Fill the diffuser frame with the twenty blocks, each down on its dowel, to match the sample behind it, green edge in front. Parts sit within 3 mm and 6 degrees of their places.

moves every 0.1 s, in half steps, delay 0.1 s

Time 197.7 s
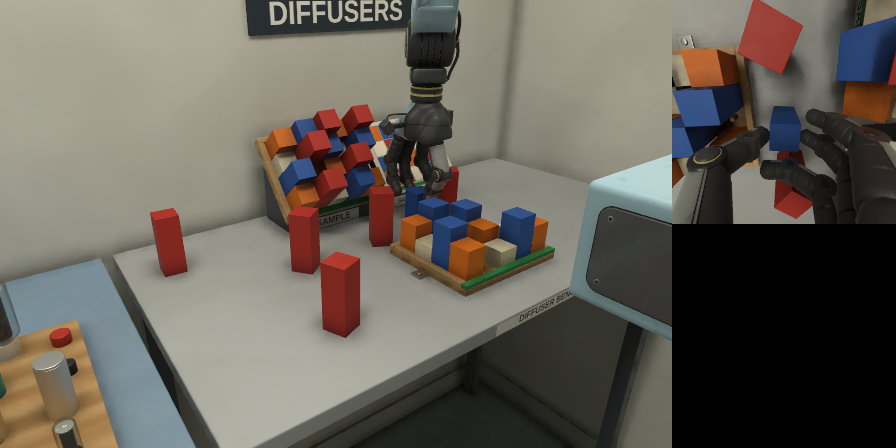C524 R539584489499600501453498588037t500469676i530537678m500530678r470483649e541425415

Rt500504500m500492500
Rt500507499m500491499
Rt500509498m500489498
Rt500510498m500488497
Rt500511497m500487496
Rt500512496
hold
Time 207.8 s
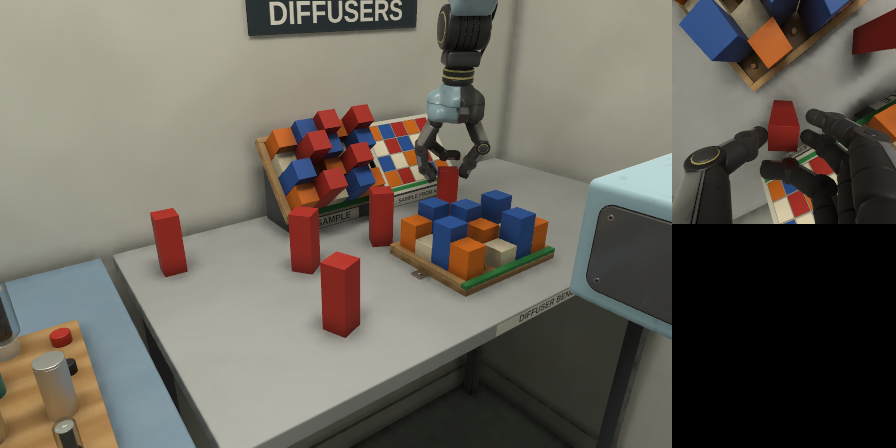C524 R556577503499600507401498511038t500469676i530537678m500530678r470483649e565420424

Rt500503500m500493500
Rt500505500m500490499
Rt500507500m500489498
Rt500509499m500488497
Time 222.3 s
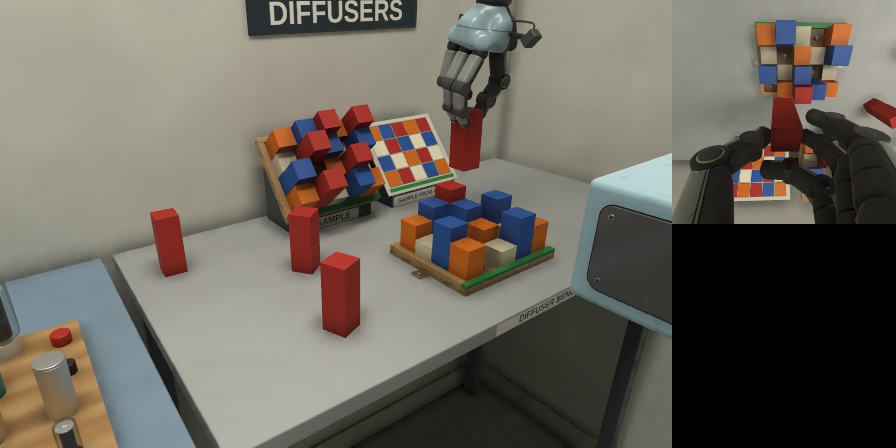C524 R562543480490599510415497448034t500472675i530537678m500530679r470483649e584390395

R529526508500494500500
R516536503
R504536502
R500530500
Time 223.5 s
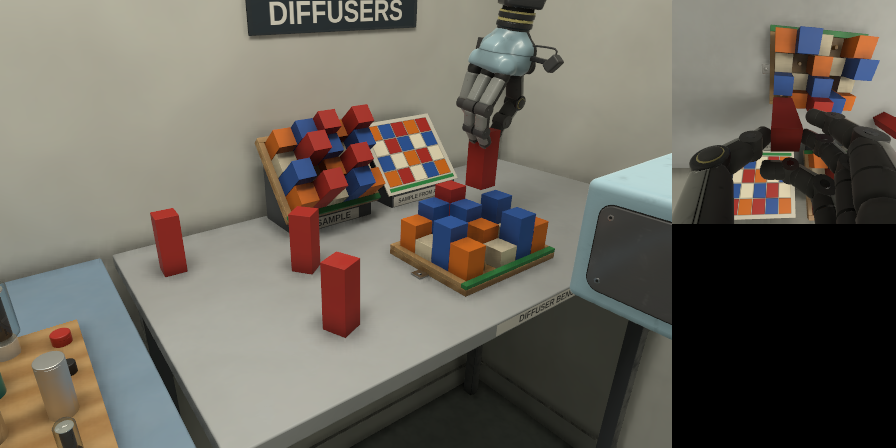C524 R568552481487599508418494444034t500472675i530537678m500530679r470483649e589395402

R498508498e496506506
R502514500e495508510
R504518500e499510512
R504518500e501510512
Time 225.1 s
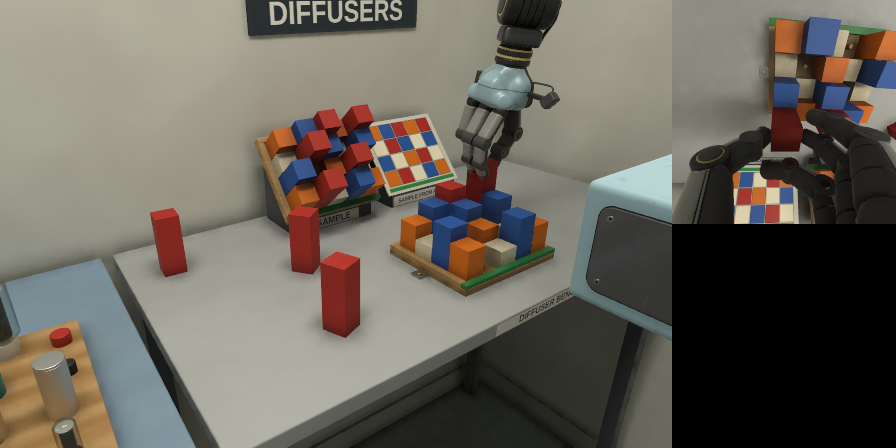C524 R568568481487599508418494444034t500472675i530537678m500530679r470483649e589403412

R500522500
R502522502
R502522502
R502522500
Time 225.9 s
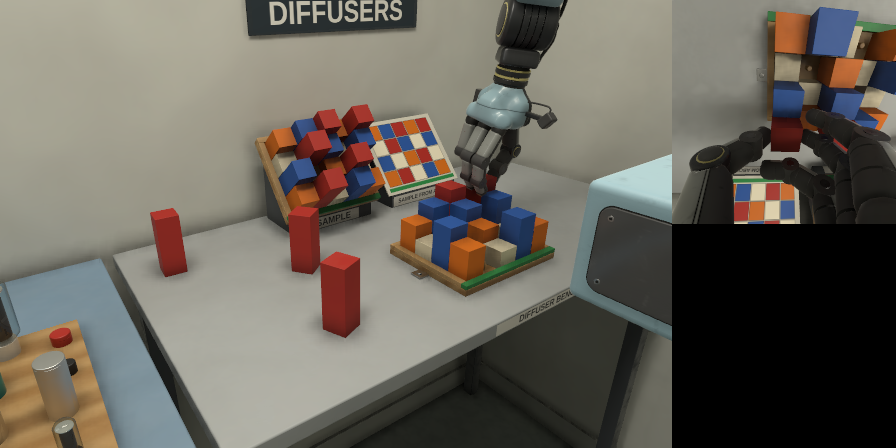C524 R568575481487599508418494444034t500473675i530537678m500530679r470483649e590407417

hold
Rt500485500m500509500
hold
Rt500485500m500510500
Rt500491500m500505500
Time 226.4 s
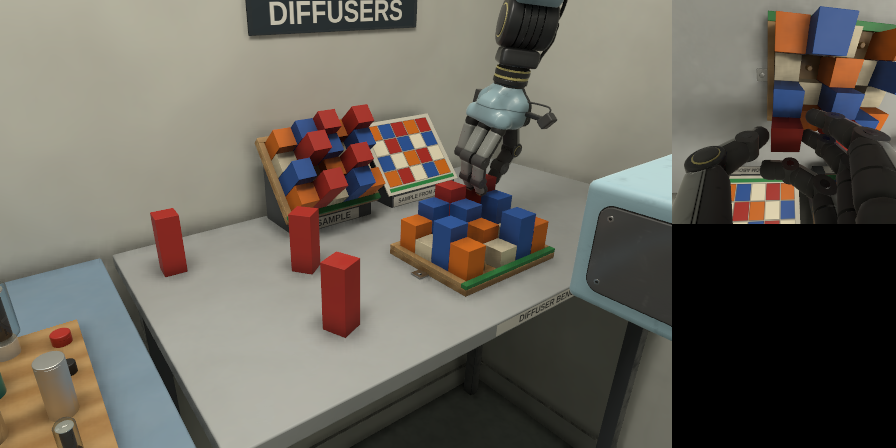C524 R568575481487599508418494444051t500462675i530537678m500537679r470483649e590407417

Rt500498500m500501499
Rm500499499
Rt500502500
Rt500502501
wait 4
R500490500
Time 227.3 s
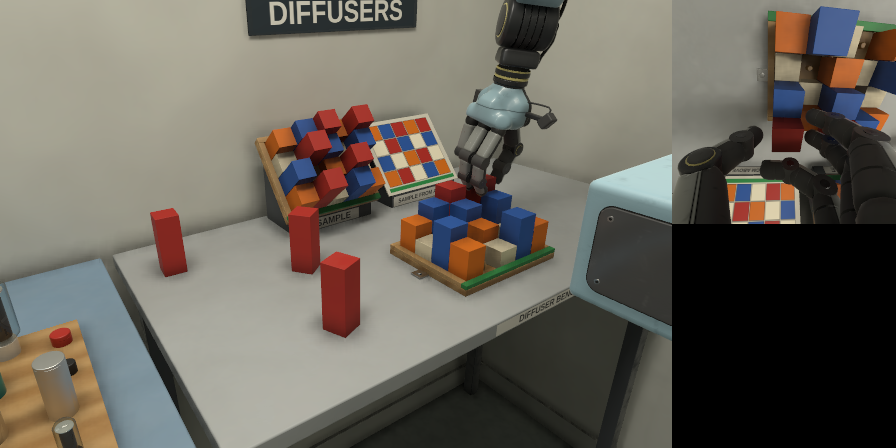C524 R568575481487599508418494444056t500459676i530537678m500539678r470483649e590407417

R500478500
R498466498500498500500
R490460495e488476473
R477464490500496500500e480478472
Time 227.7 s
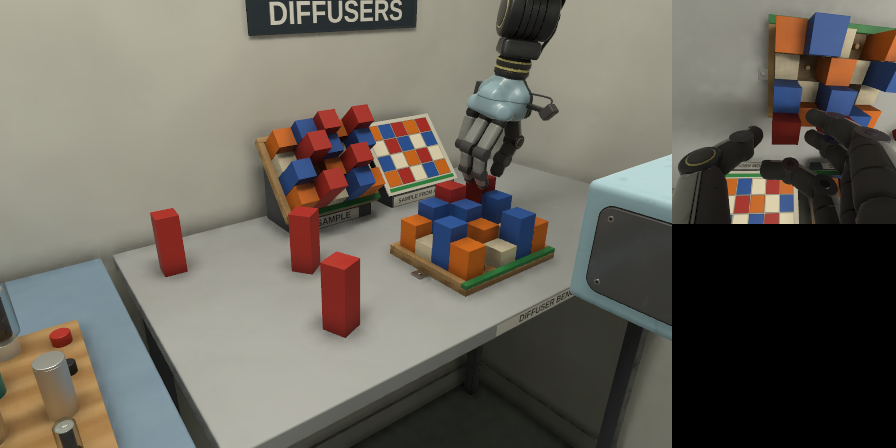C524 R568569481487599508418494443056t500459676i530537678m500539678r470483649e589403413

R461476485500492500500
R445490480498490498500
R432500475498488498500
R414502465500484498500
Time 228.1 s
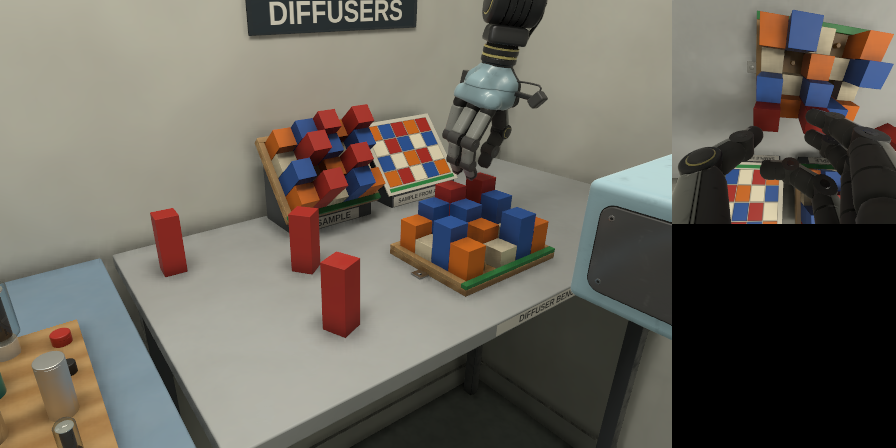C524 R557566477487599507422494438056t500459676i530537678m500539678r470483649e583401410

R405500460500480496500
R397500458500476496500
R395504460498476496500e433504483
R397504458498476498500e435506481
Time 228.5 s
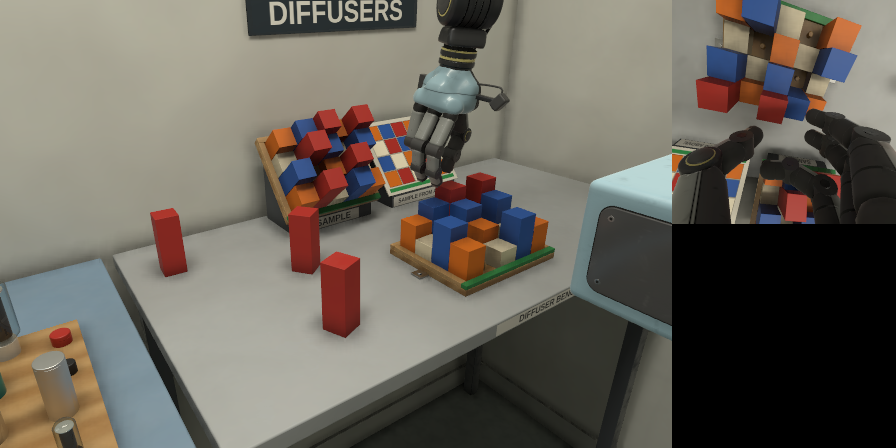C524 R537566468489599505432496426056t500459676i530537678m500539678r470483649e571401406

R399500458500476498500e439504479
R397498460500474496500
R393498464500474496500
R391500463498476496500
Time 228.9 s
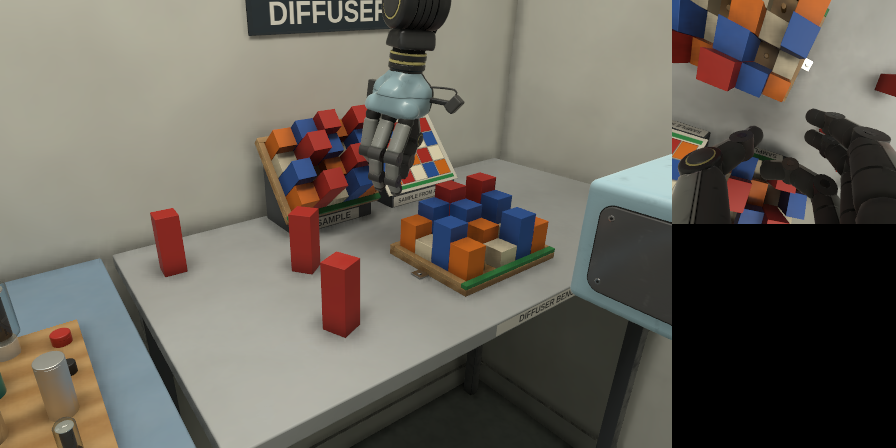C524 R516566460491600503447497415056t500459676i530537678m500539678r470483649e558403402

R391500463500478498500
R397502462500478498500
R405504462500480498500e443516482
R418504470500484498500e449516482
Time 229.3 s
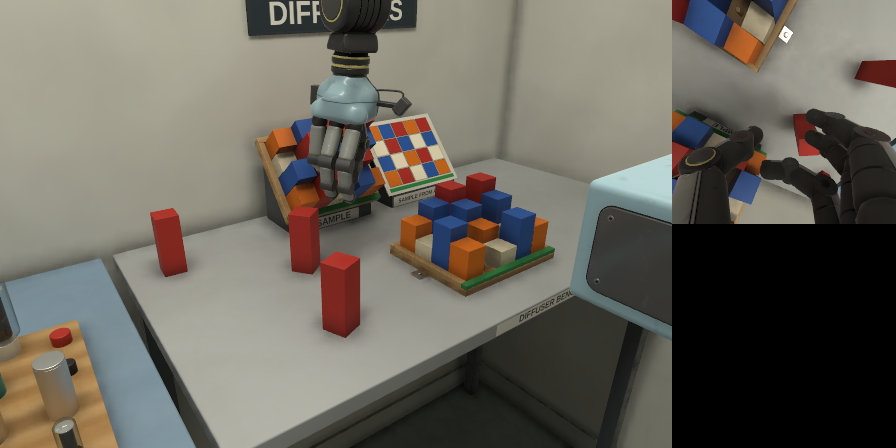C524 R492567452493600501462498408056t500459676i530537678m500539678r470483649e546406399

R432508475500488500500e459518489
R451518484500492500500
R469528490500494500500
R485536493
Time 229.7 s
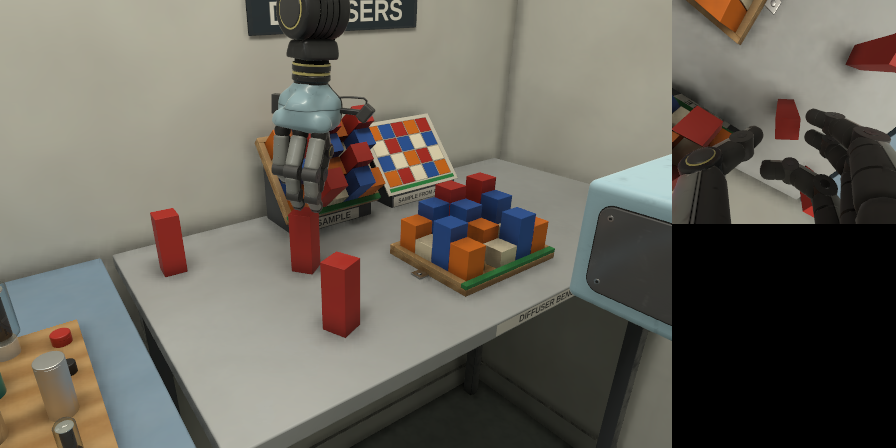C524 R483570449493600501466498406056t500459676i530537678m500539678r470483649e538410397

R496540494
R500534498
R502526498
hold
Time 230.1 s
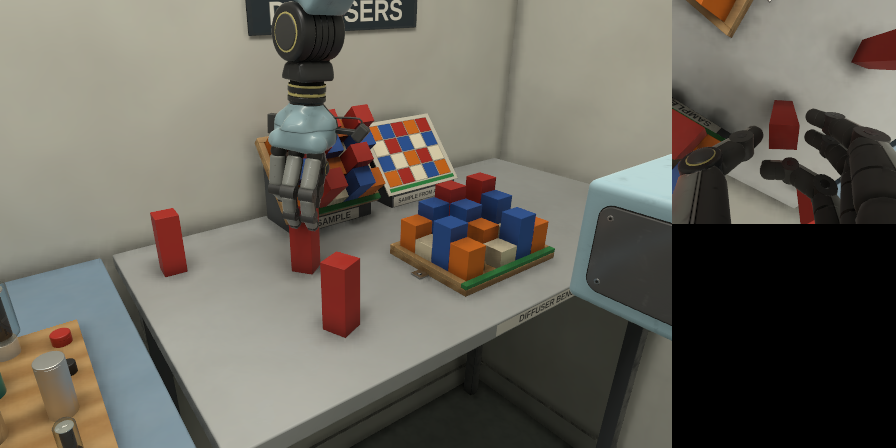C524 R483577448493600501467498406056t500459676i530537678m500539678r470483649e536414400

hold
hold
hold
Rt500511500m500490500
R500500500t500512500m500491500
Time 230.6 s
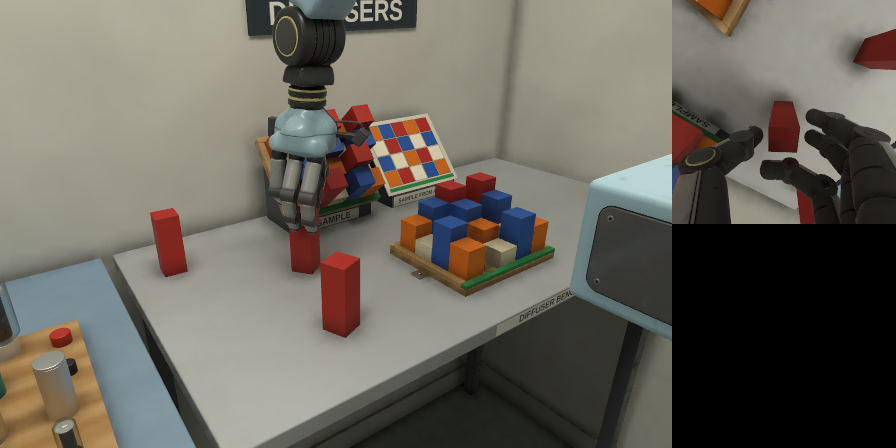C524 R483578448493600501467498406055t500460676i530537678m500538678r470483649e536414400

Rm500491500
Rm500493500
Rt500503499m500492499
Rt500505499m500490499
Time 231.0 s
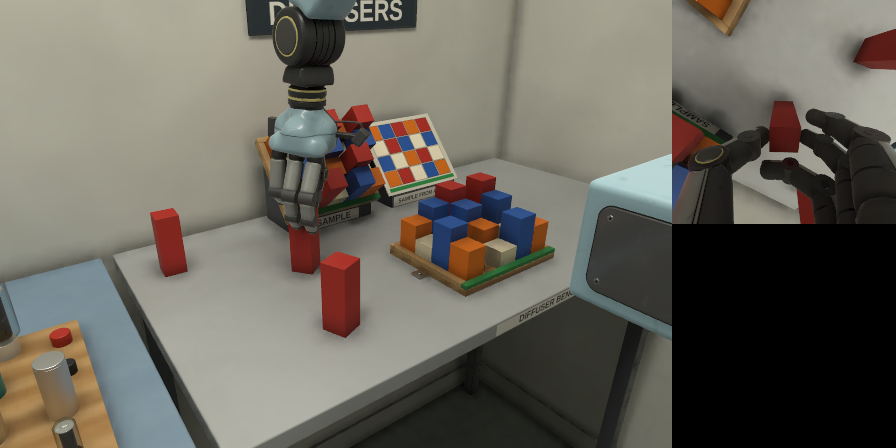C524 R483578448493600501467498406036t500469676i530537678m500529679r470483649e536414400

Rt500507498m500489498
Rt500509497m500488497
Rt500510497m500487496
Rt500512496
hold
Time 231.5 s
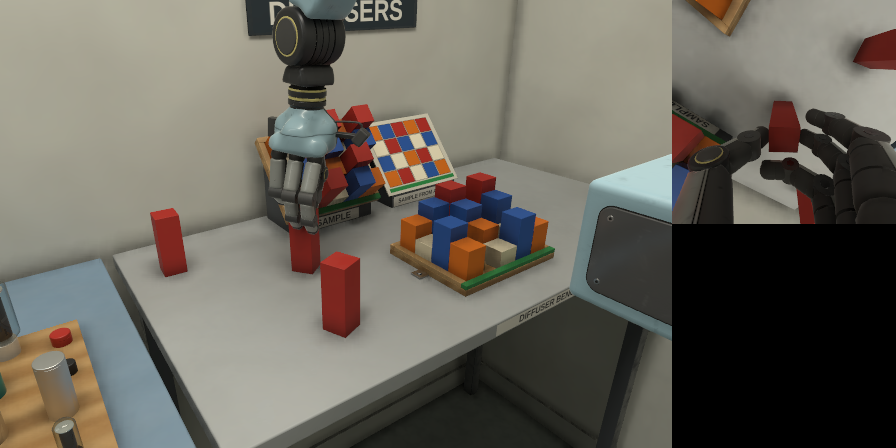C524 R483578448493600501467498406035t500470676i530537678m500528679r470483649e536414400

hold
R500492500
R500480500
R500466500
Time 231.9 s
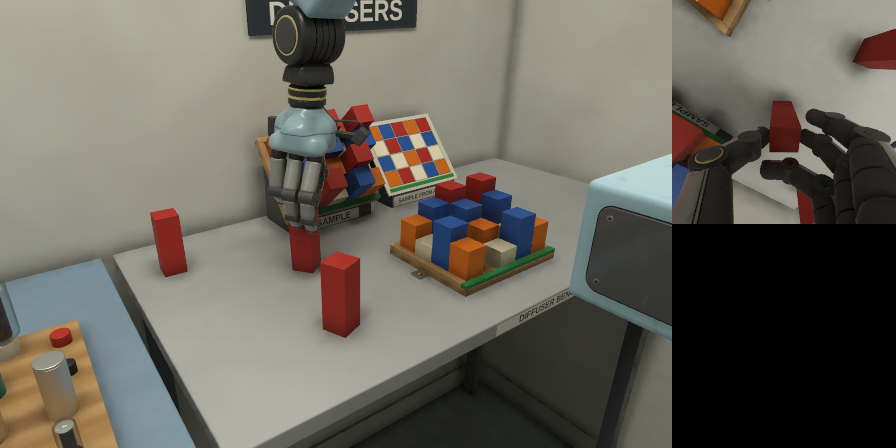C524 R483576448493600501467498406034t500471676i530537678m500529679r470483649e536413400

R502454500500502500500
R510448503500506500500
R522444504498510500500
R540450505498514500500
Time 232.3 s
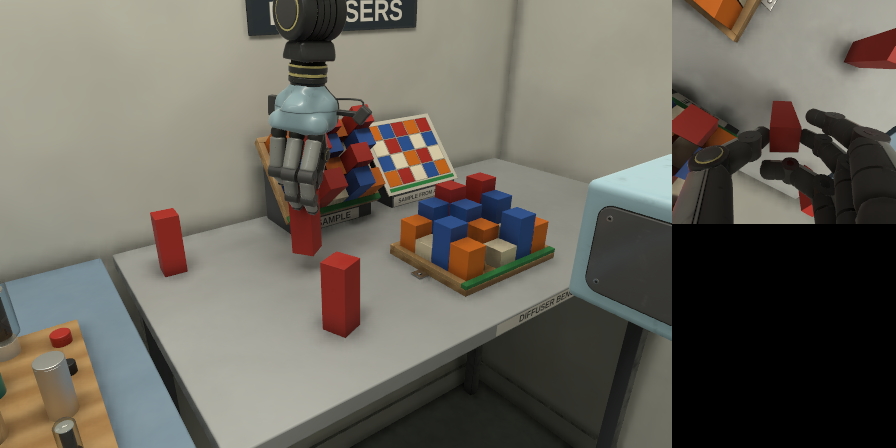C524 R485566448493600501463498407034t500471675i530537678m500529679r470483649e541407396

R556458506500516500500
R576466508500520500500e542464481
R591468511498524500500e548464482
R601466514498528500500e554464482
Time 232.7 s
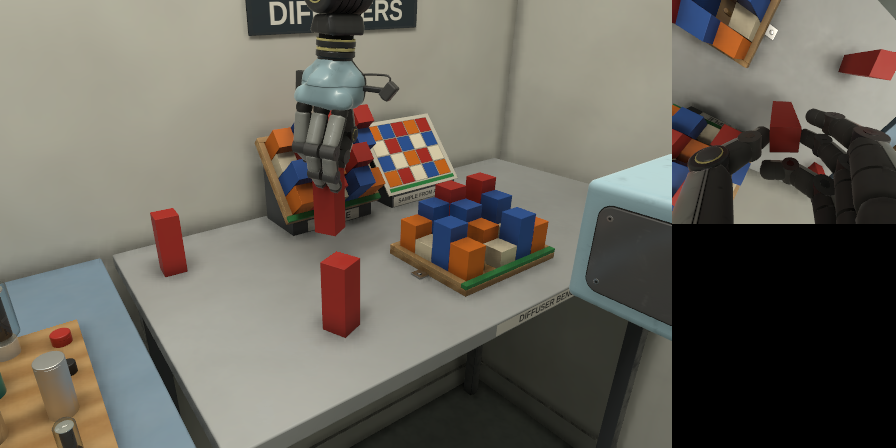C524 R499558450493600502451498413034t500471675i530537678m500529679r470483649e550399392

R603464514498530502500e556464480
R603462512498532500500e554464478
R600464510498532500500e552468478
R597466512498530500500e548470478
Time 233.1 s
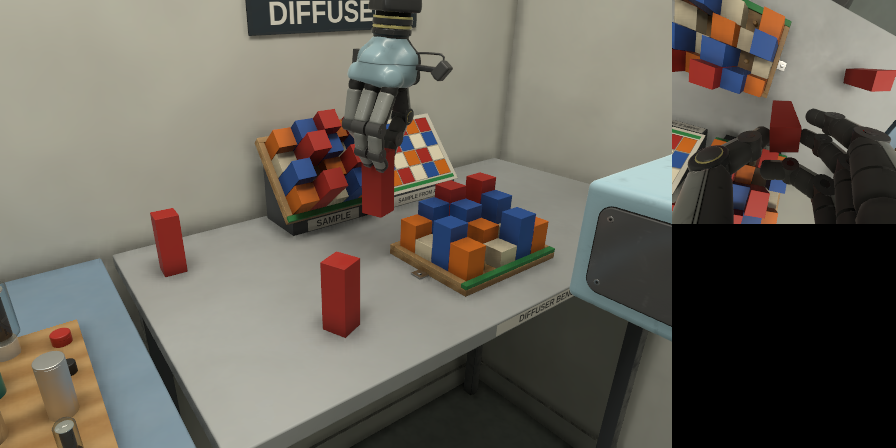C524 R520551452492600502433496426034t500471675i530537678m500529679r470483649e561392388

R594468509498528500500
R588470509498524500500
R578474508498520500500
R566476507498516500500
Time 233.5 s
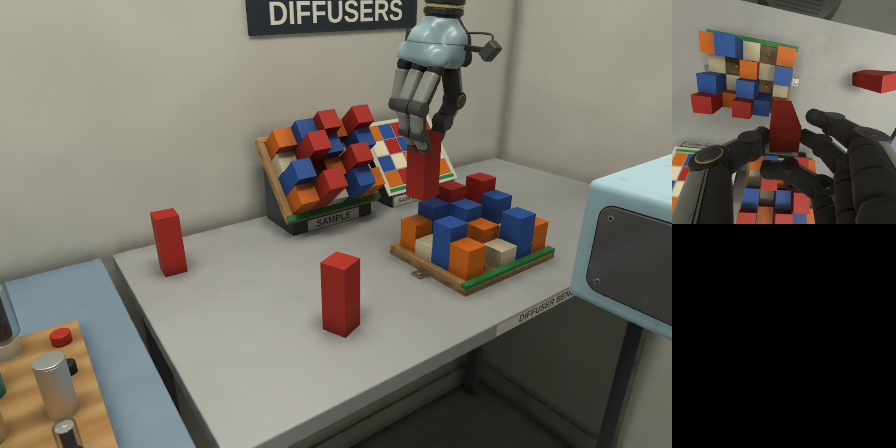C524 R538545454491600503421495439034t500471675i530537678m500529679r470483649e571387383

R554482504500512498500
R538490503500508498500
R524500500
R514512501
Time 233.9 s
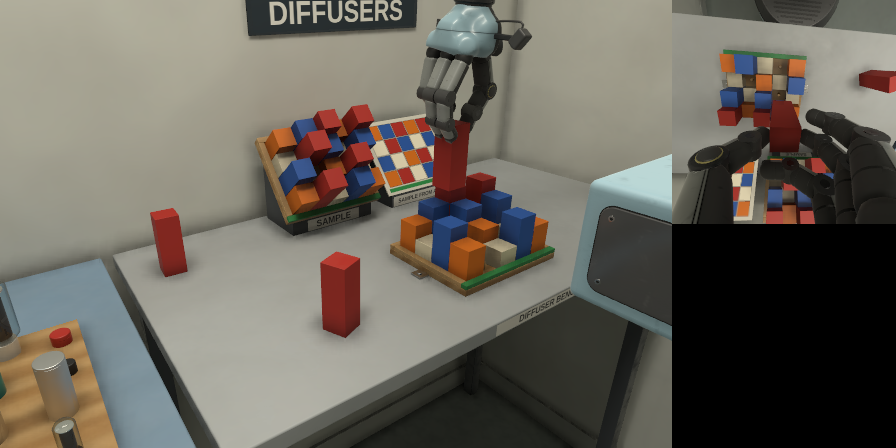C524 R546543455492600503417495444034t500471675i530537678m500529679r470483649e575385382

R508520501
R502514500500502500500
hold
hold
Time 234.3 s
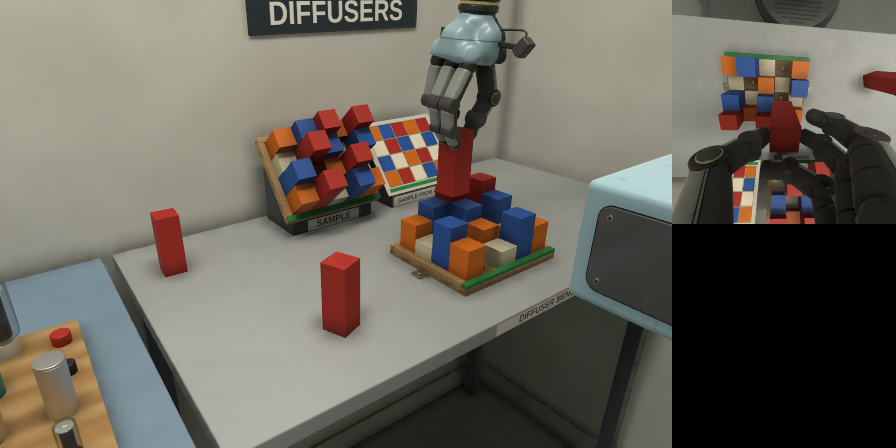C524 R547546455492600503417495445034t500471675i530537678m500529679r470483649e574386384

hold
hold
R498502500
R498504500500500502500
R500506500
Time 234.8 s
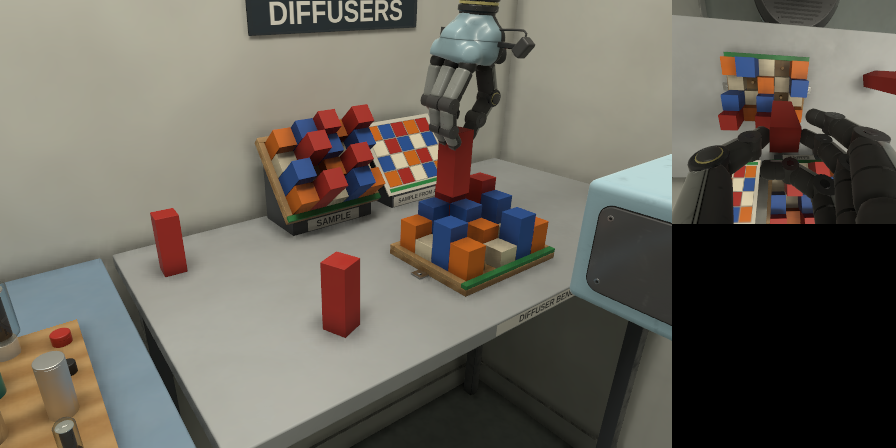C524 R547546455492600503417495445034t500471675i530537678m500529679r470483649e574386384

R502506500
R502510498
R500514498
R500518500
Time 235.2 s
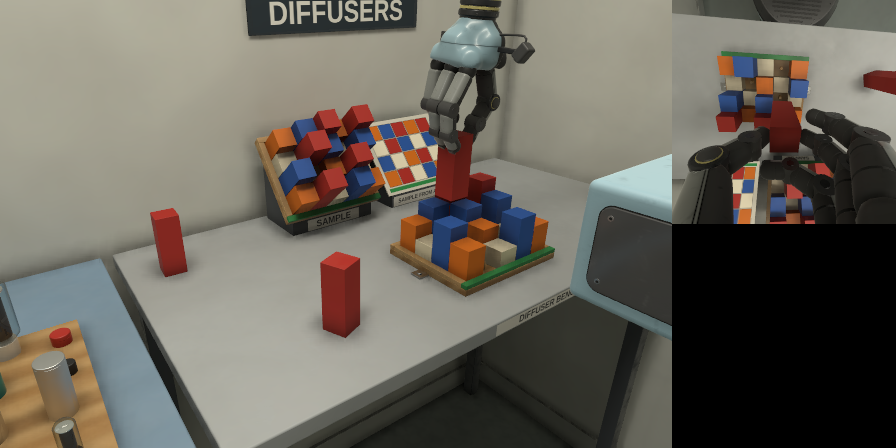C524 R547549455491600503417494445034t500471675i530537678m500529679r470483649e574387386

R502518502
R502518500
R500516500
R500512500
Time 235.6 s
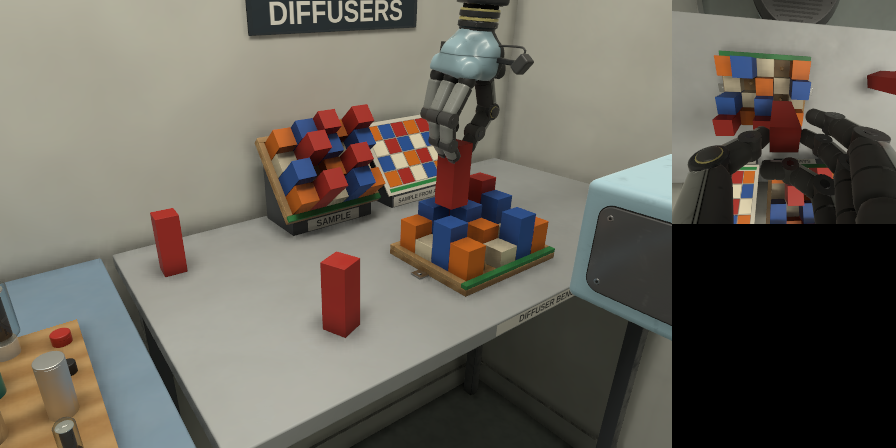C524 R547552455491600503417494445034t500471675i530537678m500529679r470483649e573389389

R500508500
hold
hold
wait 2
R500500502498500500500
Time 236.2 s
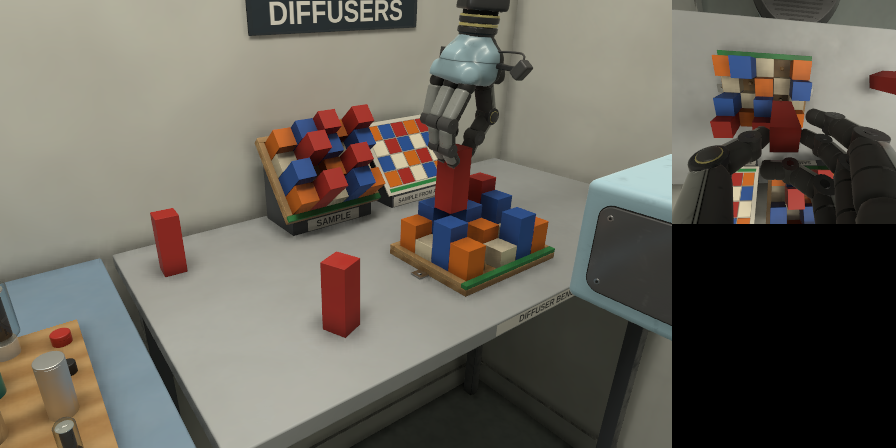C524 R547553455491600503417494445034t500471675i530537678m500529679r470483649e573389389

R500506500
R500510500
R500508500
R500504502
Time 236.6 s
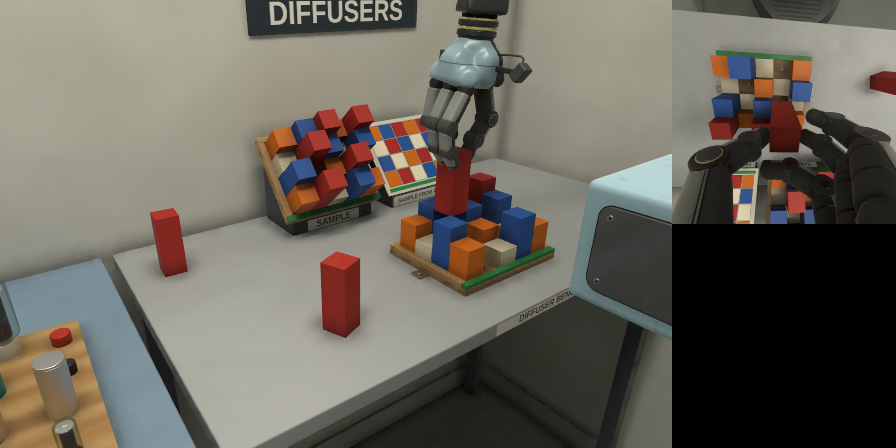C524 R547555455491600502417494445034t500471675i530537678m500529679r470483649e573390391

hold
hold
hold
R502504498
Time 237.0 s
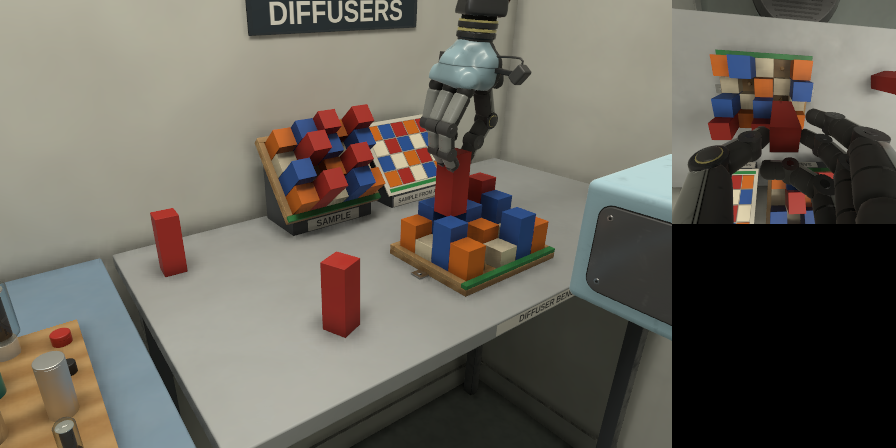C524 R547555455491600502417494445034t500471675i530537678m500529679r470483649e573390391

R502512498502500502500
R502518500
R500520500
R500518500
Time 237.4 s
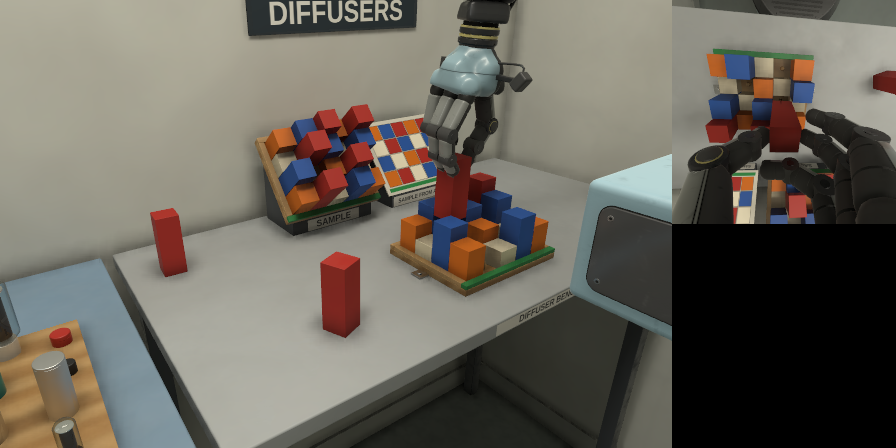C524 R548558455490600503417494445034t500471675i530537678m500529679r470483649e573392394

R500518500
R500518502
R500520502
R498520500e489512513
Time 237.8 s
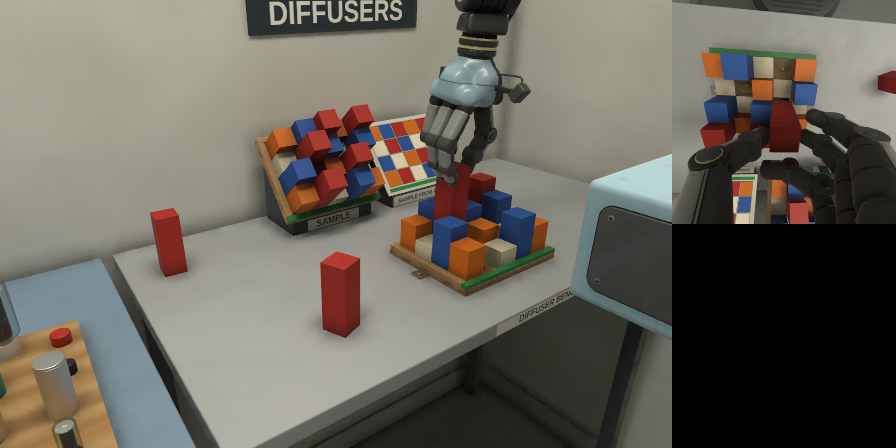C524 R548562455491600503417494445034t500471675i530537678m500529679r470483649e573394397

R500518500
R500512500
R502506502
hold
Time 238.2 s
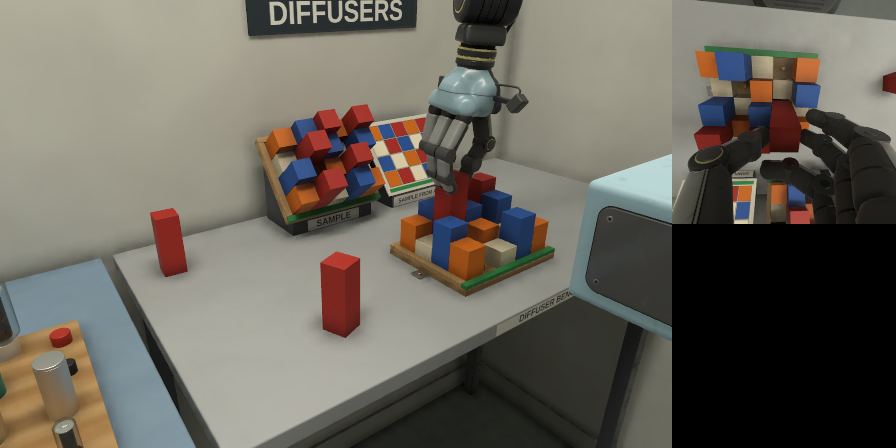C524 R548565456491600503417494445034t500471675i530537678m500529679r470483649e571395399

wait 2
R500500500
R498502500500498498500
R498506500
R500512500
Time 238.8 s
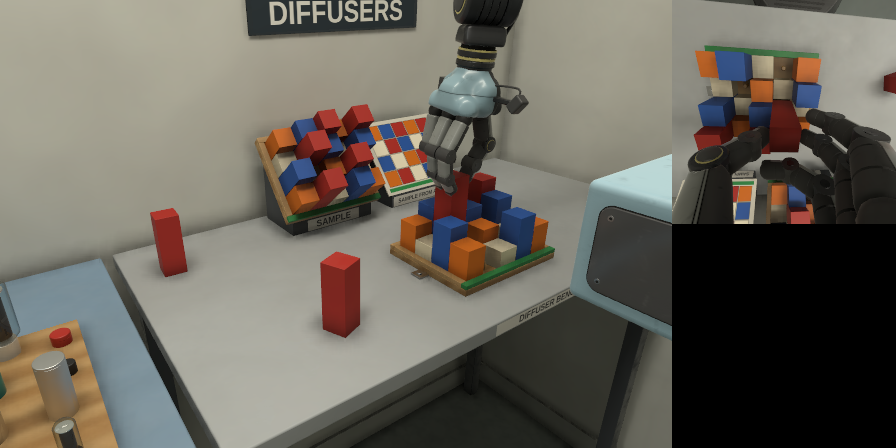C524 R547565456491600503417494444034t500471675i530537678m500529679r470483649e570396399

R502518498
R500522498
R498522498
R498522500
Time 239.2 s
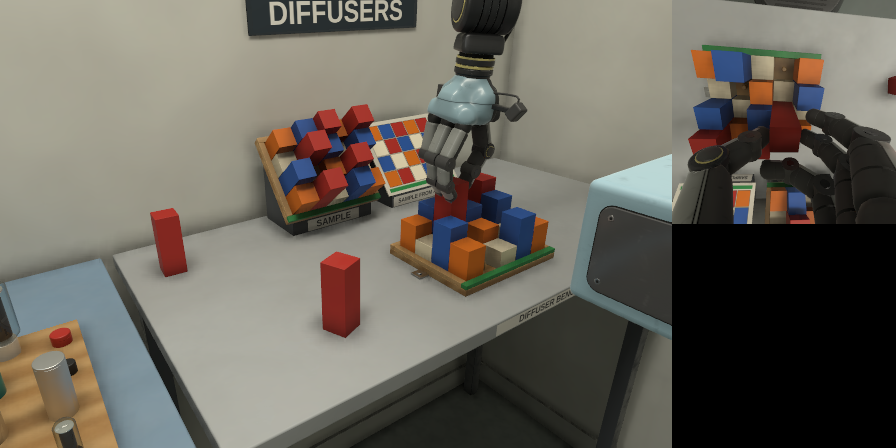C524 R547569455491600503417494444034t500471675i530537678m500529679r470483649e570398402

R500522498
R502524500
R500518500
R500510500
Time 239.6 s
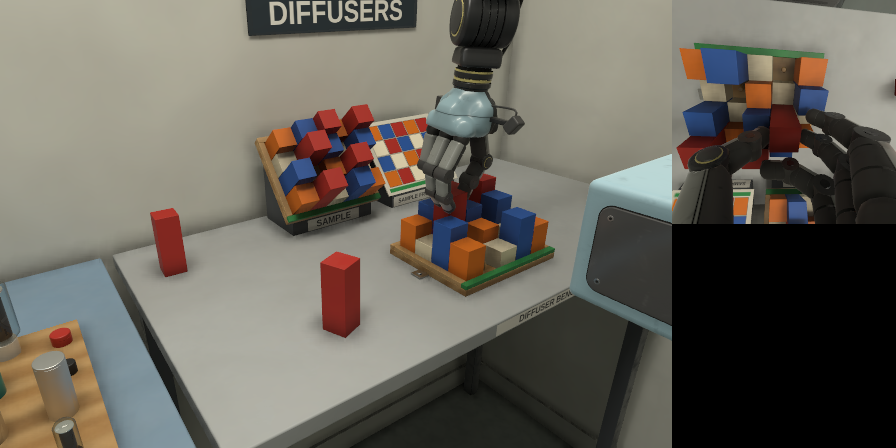C524 R547574455491600503417495444034t500471675i530537678m500529679r470483649e569401406

hold
hold
hold
Rt500488500m500509500
Rt500485500
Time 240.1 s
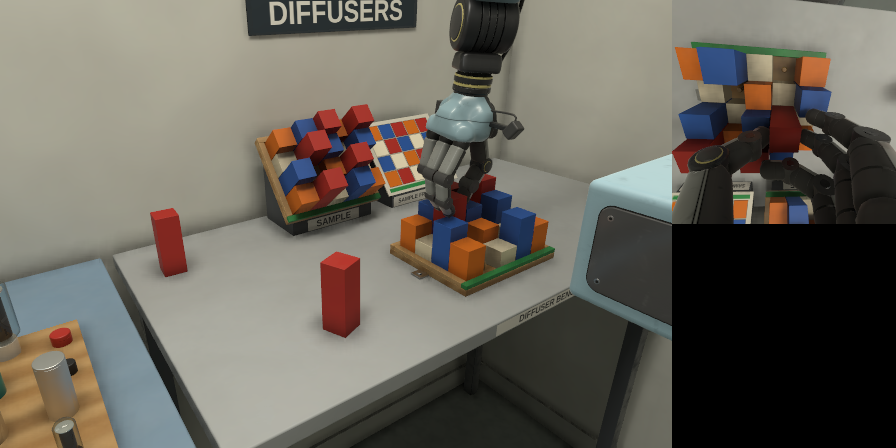C524 R547575455491600503417494444035t500471675i530537678m500529679r470483649e569401406

Rt500485500m500509500
Rm500507500
Rt500498500m500503499
Rt500502500m500500499
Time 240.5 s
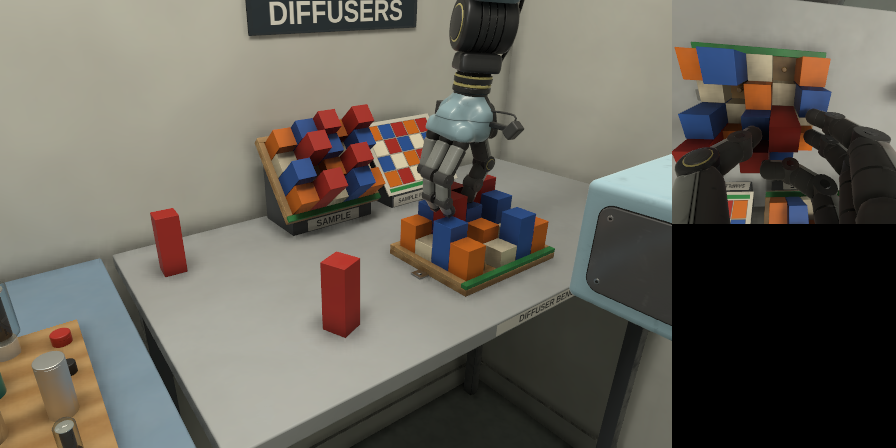C524 R547575455491600503417494444059t500456675i530537678m500539679r470483649e569401406

hold
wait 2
R502490498
R502478498
R498464498
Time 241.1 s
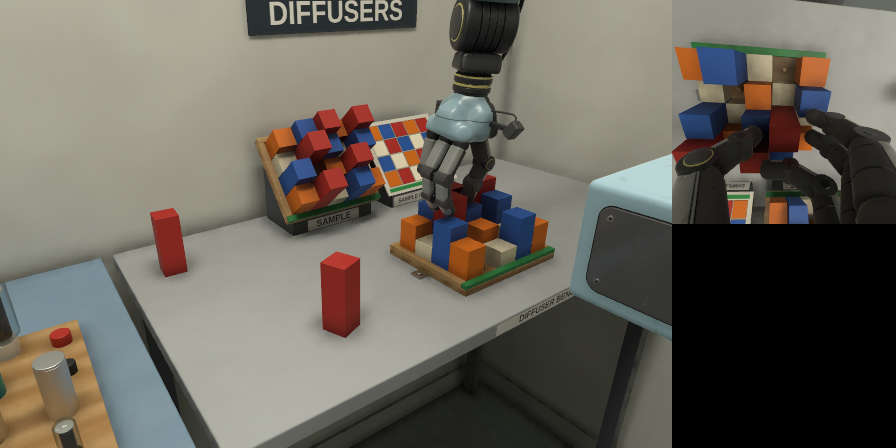C524 R547574455491600503417494444057t500458675i530537678m500539678r470483649e570400405

R492460497
R476468498
R462480499
R444492500500502500500
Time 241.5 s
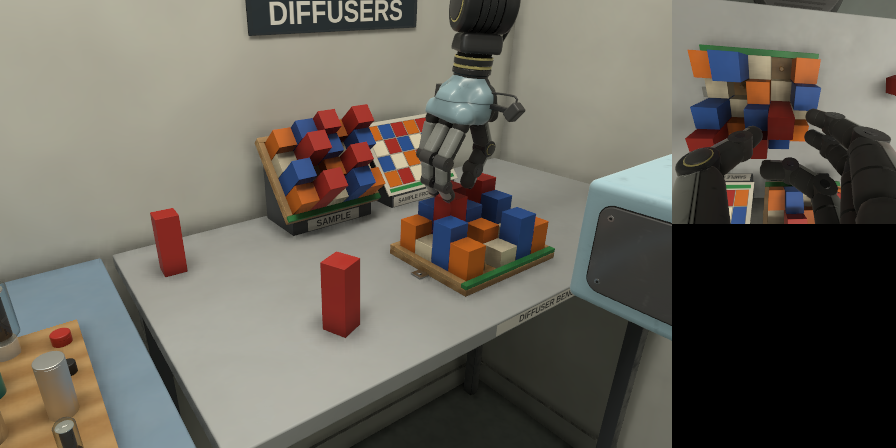C524 R543566455491600503417494444057t500458675i530537678m500539678r470483649e568397399

R428498494e447508486
R412500491e435512483
R398500492500502498500e431514481
R392500496e433518481
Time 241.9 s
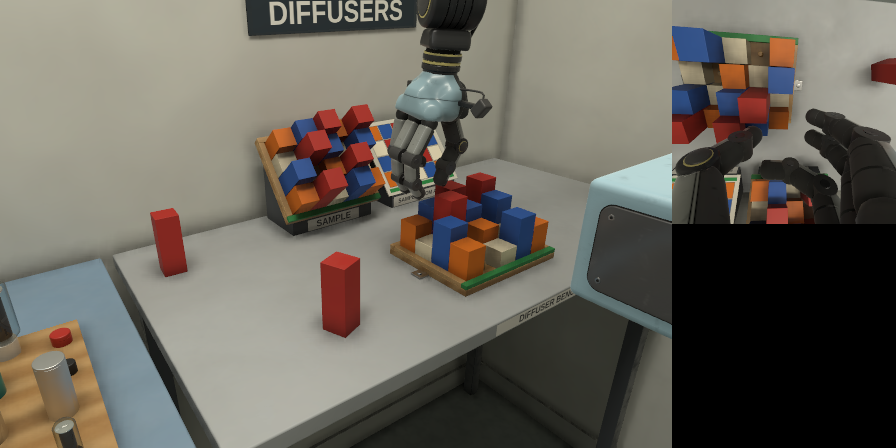C524 R529566453491600503417494445057t500458675i530537678m500539678r470483649e556399396

R392500498e433522481
R388500497
R386502495502502500500
R384500493
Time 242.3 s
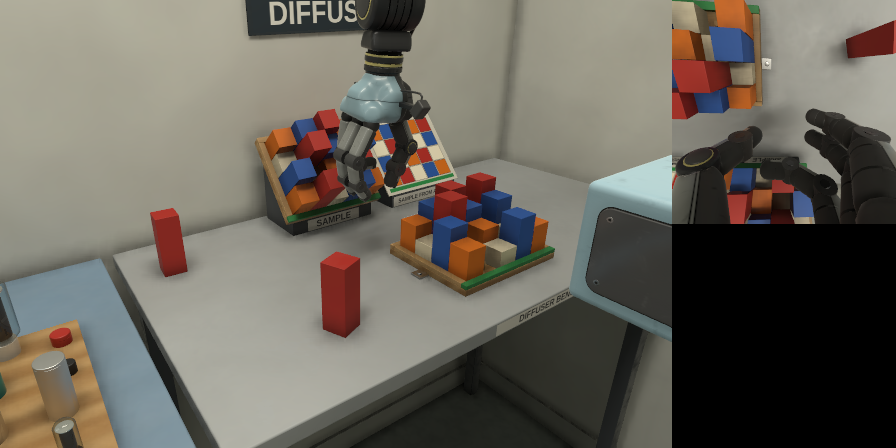C524 R506566453492600503416495446057t500458675i530537678m500539678r470483649e543403392

R384498491
R386498491502502500500
R390500493500502498500e434532475
R392500494e436534475
